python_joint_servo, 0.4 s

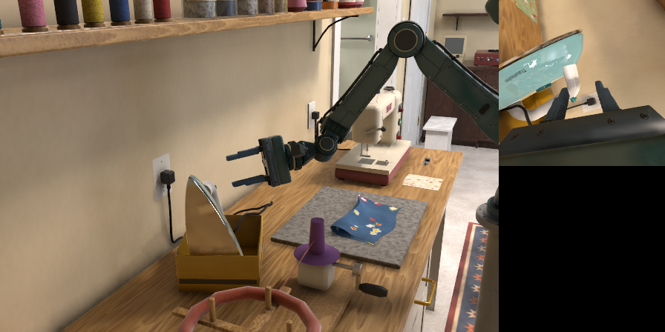R joints -10 44 108 -45 -42 65, 586 266 247, 73 66 -14, 27 -9 96, 50. Camera 65 1157 608, 45 -83 -32, -88 -47 -3
arm.servo_j([-0.180, 0.762, 1.888, -0.783, -0.738, 1.135])
arm.gripper.move(0.050)

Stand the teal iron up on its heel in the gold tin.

arm.servo_j([-0.134, 0.645, 1.992, -0.823, -0.699, 1.109])
